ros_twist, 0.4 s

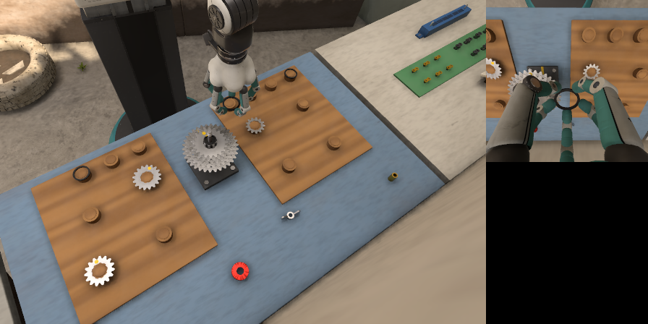R 485 184 178, 0 1 -100, 65 76 0, 41, tips 0 -28 146, 26 -9 146, 16 23 146, -17 23 146, -27 -8 146. Base. Camera 942 21 770, -43 20 -88, 33 94 5

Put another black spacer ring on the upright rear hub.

twist: {linear: {x: 0.120, y: -0.146, z: 0.023}, angular: {x: 0.00, y: 0.00, z: 0.00}}
gripper: {position: 0.038}
thumb: {thumb_x: 0.000, thumb_y: 0.000, thumb_z: 0.000}
index: {index_x: 0.000, index_y: 0.000, index_z: 0.000}
middle: {middle_x: 0.002, middle_y: -0.001, middle_z: 0.001}
ring: {ring_x: 0.000, ring_y: 0.000, ring_z: 0.000}
little: {little_x: 0.000, little_y: 0.000, little_z: 0.000}
cmd_vel: {linear: {x: 0.000, y: 0.000}, angular: {z: 0.000}}
